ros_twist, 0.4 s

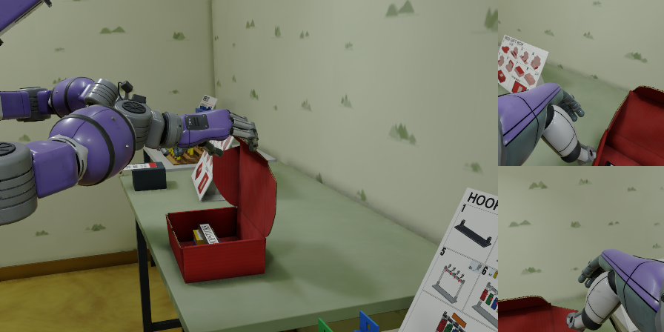R 612 -195 1105, 62 51 -59, 78 -44 45, 54, tips 14 12 124, 21 82 125, 3 81 125, -13 82 121. L 564 193 1033, 40 -53 -75, -77 -64 4, 54, tips 15 -12 125, 21 -81 126, 4 -81 125, -13 -82 122. Base. Camera 301 -1289 1305, 29 93 -21, 95 -30 -3

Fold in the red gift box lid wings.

right_twist: {linear: {x: 0.165, y: -0.053, z: -0.138}, angular: {x: 0.64, y: 0.24, z: 0.06}}
right_gripper: {position: 0.053}
right_thumb: {thumb_x: 0.000, thumb_y: 0.000, thumb_z: 0.000}
right_index: {index_x: 0.000, index_y: 0.000, index_z: 0.000}
right_middle: {middle_x: 0.000, middle_y: 0.000, middle_z: 0.000}
right_ring: {ring_x: 0.000, ring_y: 0.000, ring_z: 0.000}
left_twist: {linear: {x: 0.064, y: -0.037, z: 0.026}, angular: {x: -0.43, y: 0.15, z: 0.53}}
left_gripper: {position: 0.055}
left_thumb: {thumb_x: 0.000, thumb_y: 0.000, thumb_z: 0.000}
left_index: {index_x: 0.000, index_y: 0.000, index_z: 0.000}
left_middle: {middle_x: 0.000, middle_y: 0.000, middle_z: 0.000}
left_ring: {ring_x: 0.000, ring_y: 0.000, ring_z: 0.000}
cmd_vel: {linear: {x: 0.000, y: 0.000}, angular: {z: 0.000}}
